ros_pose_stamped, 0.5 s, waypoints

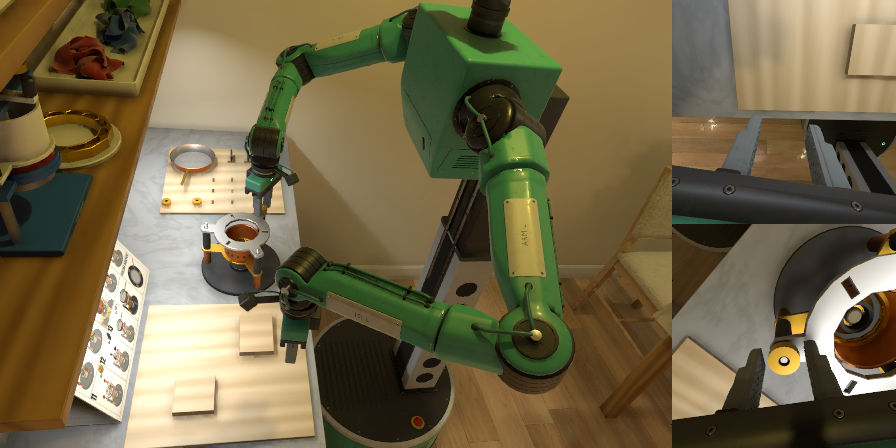R 481 -72 156, 0 0 -100, 56 83 0, 37. L 445 409 201, 0 0 -100, -17 -99 0, 42. Base. Camera 562 965 1015, -21 -73 -65, -98 15 14
right_pose: {position: {x: 0.4808, y: -0.0718, z: 0.1559}, orientation: {x: 0.291, y: 0.957, z: 0.000, w: 0.000}}
right_gripper: {position: 0.0375}
left_pose: {position: {x: 0.4451, y: 0.4086, z: 0.2009}, orientation: {x: -0.996, y: 0.084, z: 0.000, w: 0.002}}
left_gripper: {position: 0.0418}
base: {forward: 0.0000, left: 0.0000, turn_left: 0.000}

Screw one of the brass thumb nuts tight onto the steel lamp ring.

right_pose: {position: {x: 0.4809, y: -0.0721, z: 0.1570}, orientation: {x: -0.246, y: 0.969, z: -0.001, w: 0.000}}
left_pose: {position: {x: 0.4452, y: 0.4085, z: 0.2010}, orientation: {x: -0.996, y: 0.084, z: 0.000, w: 0.002}}
